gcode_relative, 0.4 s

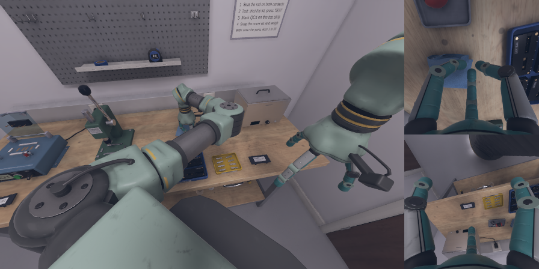R 378 -63 297, 0 0 -100, 0 100 0, 142, tips 0 -82 147, 71 41 147, -71 41 147. L 504 415 53, 3 -5 -100, -45 -89 3, 12, tips 0 17 147, 17 -10 148, -6 -3 146. Camera 94 46 595, 57 39 -72, 56 -83 0

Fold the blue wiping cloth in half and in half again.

T1 G91 G1 X0.3 Y0.2 Z-0.1
T2 G91 G1 X0.2 Y0.3 Z-0.2 A0.0 B0.0 C0.0 S15.9
T2 M100 (middle) -5.0 -3.0 0.5
